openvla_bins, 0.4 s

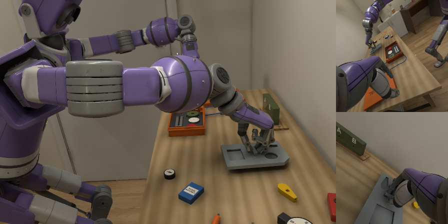R 228 93 738, 12 91 41, 99 -7 -12, 5, tips 15 34 124, 24 53 125, 7 54 125, -10 42 57. L 91 -149 1185, 11 91 41, -5 -40 91, 22, tips 16 -21 125, 15 -72 126, 7 -43 74, -10 -40 66. Base. Camera 451, -11 -91 -41

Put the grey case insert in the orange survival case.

127 127 128 128 128 128 0 128 128 128 128 128 128 128 128 128 127 129 128 128 128 128 128 128 128 57 128 128 128 128 128 128 128 128 128 128 128 128 128 128 128
